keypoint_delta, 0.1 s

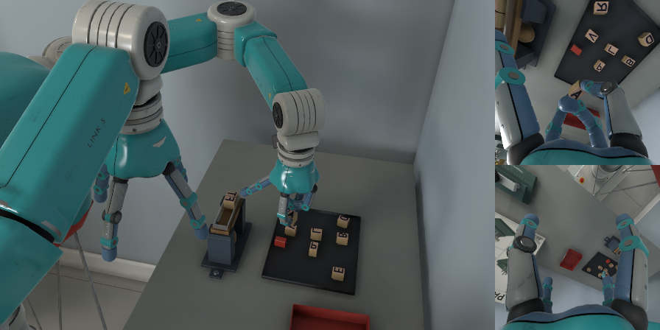R -117 380 435, 0 100 0, 44 0 90, 126, tips 0 -73 123, 72 0 123, 0 72 123, -72 0 123. L 83 584 660, 1 100 0, 48 0 88, 18, tips 0 15 123, 99 0 106, 0 -16 123, 17 0 87. Camera 704, 0 58 81, 100 0 0

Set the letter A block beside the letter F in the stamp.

R500500500500500500500500500 L460484516497500480497500518t500495498i499500499m500509496r500500500
